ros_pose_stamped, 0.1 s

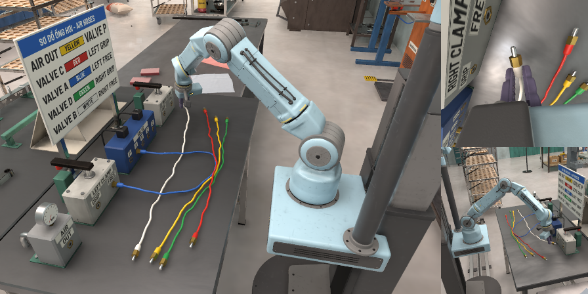R 589 -335 72, 17 -20 -97, -77 -63 0, 13. Base. Camera 199 798 692, 16 -80 -58, -98 -20 0
pose: {position: {x: 0.5893, y: -0.3350, z: 0.0718}, orientation: {x: 0.896, y: -0.424, z: 0.119, w: 0.056}}
gripper: {position: 0.0125}
base: {forward: 0.0000, left: 0.0000, turn_left: 0.000}

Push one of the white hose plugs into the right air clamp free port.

pose: {position: {x: 0.5858, y: -0.3401, z: 0.0828}, orientation: {x: 0.927, y: -0.352, z: 0.123, w: 0.046}}
gripper: {position: 0.0000}
base: {forward: 0.0000, left: 0.0002, turn_left: 0.000}
